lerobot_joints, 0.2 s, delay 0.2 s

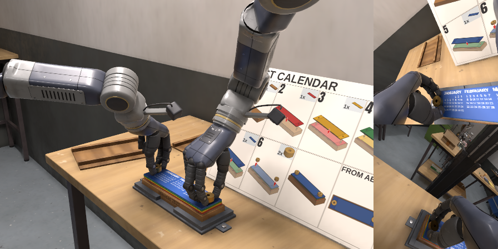R joints 6 66 -127 47 -55 75 36, 380 -90 57, 0 0 -100, -100 6 0, 20, tips 15 29 125, 23 64 126, 6 64 126, -10 40 66, -22 39 59. L joints -16 -6 -22 88 -38 -69 74, 380 86 56, 0 0 -100, -89 -46 0, 21, tips 15 -28 124, 24 -64 125, 6 -65 125, -10 -40 66, -21 -39 60. Torso joints 839. Base. Camera -85 -575 441, 61 72 -33, 76 -65 -1
{"right_j1.pos": 5.8, "right_j2.pos": 66.3, "right_j3.pos": -127.3, "right_j4.pos": 47.0, "right_j5.pos": -54.9, "right_j6.pos": 75.1, "right_j7.pos": 35.6, "right_grip.pos": 21, "right_thumb_x.pos": 15.0, "right_thumb_y.pos": 29.2, "right_thumb_z.pos": 125.0, "right_index_x.pos": 23.4, "right_index_y.pos": 63.5, "right_index_z.pos": 125.8, "right_middle_x.pos": 6.3, "right_middle_y.pos": 64.4, "right_middle_z.pos": 125.6, "right_ring_x.pos": -10.2, "right_ring_y.pos": 40.3, "right_ring_z.pos": 65.8, "right_little_x.pos": -21.7, "right_little_y.pos": 39.0, "right_little_z.pos": 59.2, "left_j1.pos": -16.4, "left_j2.pos": -6.1, "left_j3.pos": -21.5, "left_j4.pos": 88.2, "left_j5.pos": -38.0, "left_j6.pos": -69.4, "left_j7.pos": 74.5, "left_grip.pos": 22, "left_thumb_x.pos": 14.9, "left_thumb_y.pos": -28.1, "left_thumb_z.pos": 124.2, "left_index_x.pos": 23.6, "left_index_y.pos": -64.2, "left_index_z.pos": 125.3, "left_middle_x.pos": 6.4, "left_middle_y.pos": -64.5, "left_middle_z.pos": 125.2, "left_ring_x.pos": -9.8, "left_ring_y.pos": -39.9, "left_ring_z.pos": 65.9, "left_little_x.pos": -21.5, "left_little_y.pos": -39.4, "left_little_z.pos": 59.5, "t1.pos": 839.2, "forward.pos": 0.0, "left.pos": 0.0, "turn_left.pos": 0.0}

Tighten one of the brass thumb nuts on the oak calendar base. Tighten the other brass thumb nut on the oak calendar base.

{"right_j1.pos": 11.0, "right_j2.pos": 66.1, "right_j3.pos": -126.4, "right_j4.pos": 50.0, "right_j5.pos": -52.4, "right_j6.pos": 70.5, "right_j7.pos": 43.9, "right_grip.pos": 1, "right_thumb_x.pos": 16.9, "right_thumb_y.pos": 45.5, "right_thumb_z.pos": 119.1, "right_index_x.pos": 22.4, "right_index_y.pos": 56.5, "right_index_z.pos": 122.6, "right_middle_x.pos": 5.5, "right_middle_y.pos": 57.9, "right_middle_z.pos": 121.9, "right_ring_x.pos": -10.2, "right_ring_y.pos": 40.3, "right_ring_z.pos": 62.8, "right_little_x.pos": -20.6, "right_little_y.pos": 40.0, "right_little_z.pos": 55.9, "left_j1.pos": -15.6, "left_j2.pos": -10.0, "left_j3.pos": -17.6, "left_j4.pos": 91.5, "left_j5.pos": -34.3, "left_j6.pos": -59.3, "left_j7.pos": 58.5, "left_grip.pos": 3, "left_thumb_x.pos": 15.9, "left_thumb_y.pos": -37.1, "left_thumb_z.pos": 122.5, "left_index_x.pos": 22.6, "left_index_y.pos": -58.9, "left_index_z.pos": 124.4, "left_middle_x.pos": 6.5, "left_middle_y.pos": -59.4, "left_middle_z.pos": 123.7, "left_ring_x.pos": -9.8, "left_ring_y.pos": -41.0, "left_ring_z.pos": 63.9, "left_little_x.pos": -21.5, "left_little_y.pos": -39.4, "left_little_z.pos": 57.5, "t1.pos": 839.2, "forward.pos": 0.0, "left.pos": -0.1, "turn_left.pos": 0.0}
